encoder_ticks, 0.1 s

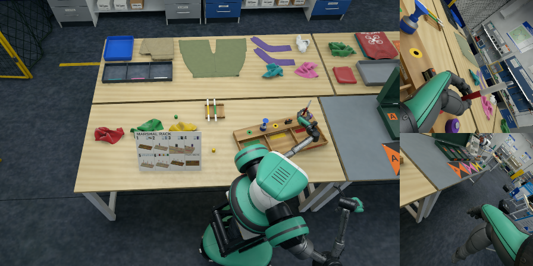R joints 50 37 -25 130 40 -114 45, 451 -168 256, 0 0 -100, 100 0 0, 96, tips 15 -12 123, 21 106 124, 4 106 125, -13 107 122, -28 104 102. L joints 48 0 19 56 88 70 1, 626 527 166, 67 75 -2, 73 -65 23, 7, tips 11 -35 123, 24 -55 125, 6 -60 125, -10 -43 56, -22 -42 51. Torso joints 259. Base. Camera -443 -362 1725, 17 51 -84, 95 -31 0
2615,2467,1767,3531,2503,753,2556,96,15,-12,123,21,106,124,4,106,125,-13,107,122,-28,104,102,2591,2045,2264,2680,3053,2847,2062,7,11,-35,123,24,-55,125,6,-60,125,-10,-43,56,-22,-42,51,259,0,0,2048

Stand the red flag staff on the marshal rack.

2615,2467,1768,3531,2503,753,2556,96,15,-12,123,21,106,124,4,106,125,-13,107,122,-28,104,102,2591,2047,2264,2673,3052,2846,2069,0,12,-41,122,23,-52,123,6,-57,124,-10,-43,56,-21,-42,51,259,0,0,2048
